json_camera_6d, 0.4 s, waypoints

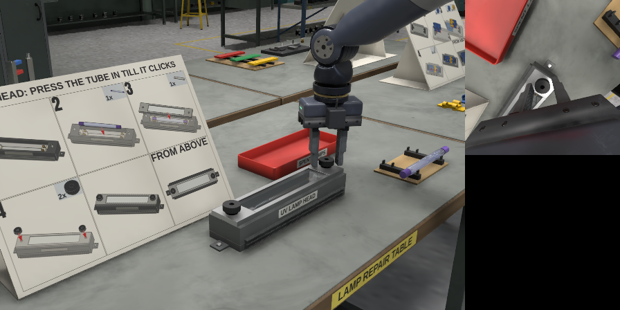R 184 8 1046, 0 93 37, 99 -5 12, 39. Base. Camera 1316, 0 -93 -37
{"arm": {"position": [0.184, 0.008, 1.046], "rotation": [-0.134, -0.369, 0.920, 0.991, -0.050, 0.124], "gripper": 0.039}, "base": [0.000, 0.000, 0.000]}

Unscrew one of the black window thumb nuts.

{"arm": {"position": [0.184, 0.008, 1.045], "rotation": [0.668, -0.279, 0.690, 0.744, 0.248, -0.620], "gripper": 0.039}, "base": [0.000, 0.000, 0.000]}
